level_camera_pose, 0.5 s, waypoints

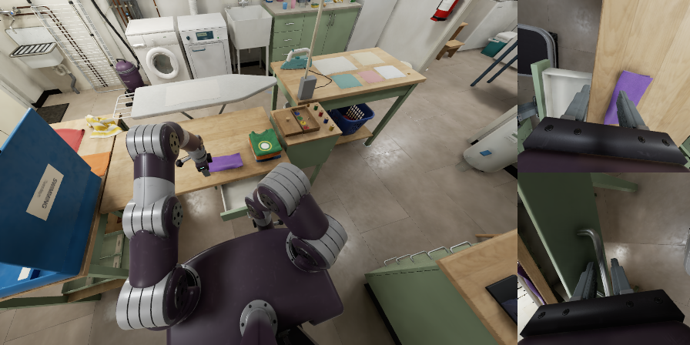R -1 931 336, -19 75 63, 22 66 -72, 28. L -263 714 492, -4 99 13, -28 -14 95, 50. Base. Camera 1645, 0 83 55, 100 0 0
R500733334481575563522566428028 L434679373496599513472486595050 B500500500

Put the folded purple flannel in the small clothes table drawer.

R501726329483579558523561424028
